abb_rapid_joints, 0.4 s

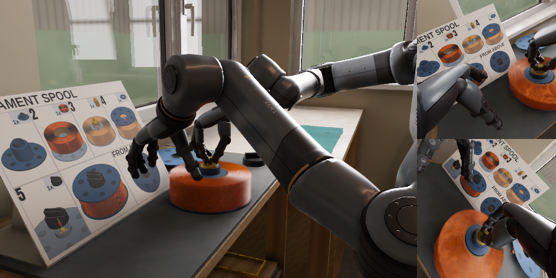R joints 68 39 -71 115 37 -78 72, 547 66 110, 7 0 -100, 94 34 6, 4, tips 16 36 123, 24 54 124, 6 59 125, -13 52 120. L joints 16 54 -5 122 62 -77 33, 556 242 133, -5 -31 -95, -98 17 0, 96, tips 17 13 122, 29 -104 124, 6 -107 125, -18 -107 121. Torso joints 574. Camera 212 872 361, 38 -90 -23, -92 -39 -1
T_ROB_R: MoveAbsJ [68.0,38.5,-70.6,115.0,37.3,-77.5,71.7], vmax, fine, tool0;
T_ROB_R: g_MoveTo 4.1;
T_ROB_R: Set_thumb [16.5,35.8,123.1];
T_ROB_R: Set_index [24.1,54.2,124.4];
T_ROB_R: Set_middle [5.6,58.6,124.8];
T_ROB_R: Set_ring [-13.0,51.7,120.4];
T_ROB_L: MoveAbsJ [16.1,53.8,-4.8,122.2,62.1,-77.2,32.9], vmax, fine, tool0;
T_ROB_L: g_MoveTo 96.0;
T_ROB_L: Set_thumb [16.6,13.0,121.8];
T_ROB_L: Set_index [28.9,-104.2,124.1];
T_ROB_L: Set_middle [5.6,-106.9,124.6];
T_ROB_L: Set_ring [-18.0,-107.0,121.0];
Set_torso [573.5];

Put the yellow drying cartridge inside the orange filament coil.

T_ROB_R: MoveAbsJ [67.5,38.2,-71.2,114.6,36.3,-77.0,71.9], vmax, fine, tool0;
T_ROB_R: g_MoveTo 0.0;
T_ROB_R: Set_thumb [17.7,45.9,119.9];
T_ROB_R: Set_index [24.2,49.4,122.7];
T_ROB_R: Set_middle [5.6,51.6,121.8];
T_ROB_R: Set_ring [-13.1,51.6,120.4];
T_ROB_L: g_MoveTo 95.6;
T_ROB_L: Set_thumb [16.5,12.9,121.8];
T_ROB_L: Set_index [29.3,-105.9,123.5];
